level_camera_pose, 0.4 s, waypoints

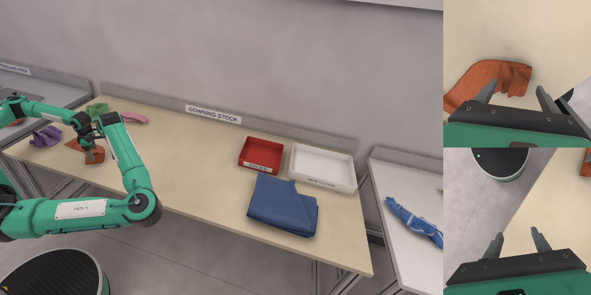R -380 703 741, 0 100 1, -41 -1 91, 61. L -630 846 959, 0 100 3, 26 3 -96, 86. Base. Camera 901, 4 62 78, 100 -7 0
R405676435500600501459499591061 L343711490500600503526503404086 B500500500

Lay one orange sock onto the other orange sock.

L343719490500600503526503404086
